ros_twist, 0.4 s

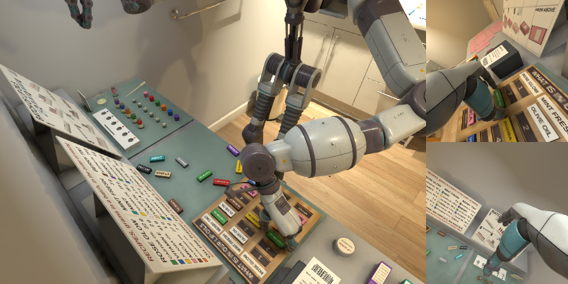R 696 -121 547, 0 0 -100, 100 0 0, 119, tips 21 -13 152, 30 130 154, 6 130 155. L 662 453 47, 0 0 -100, -3 -100 0, 39, tips 21 -18 153, 21 -98 155, 9 -56 79. Camera 1001 578 782, -47 -52 -71, -71 70 -4

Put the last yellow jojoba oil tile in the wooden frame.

right_twist: {linear: {x: 0.000, y: 0.000, z: 0.000}, angular: {x: 0.00, y: 0.00, z: 0.00}}
right_gripper: {position: 0.119}
right_thumb: {thumb_x: 0.000, thumb_y: 0.000, thumb_z: 0.000}
right_index: {index_x: 0.000, index_y: 0.000, index_z: 0.000}
right_middle: {middle_x: 0.000, middle_y: 0.000, middle_z: 0.000}
left_twist: {linear: {x: 0.000, y: 0.000, z: 0.013}, angular: {x: 0.00, y: 0.00, z: 0.00}}
left_gripper: {position: 0.043}
left_thumb: {thumb_x: 0.000, thumb_y: 0.000, thumb_z: 0.000}
left_index: {index_x: 0.000, index_y: 0.000, index_z: 0.000}
left_middle: {middle_x: 0.000, middle_y: 0.004, middle_z: 0.030}
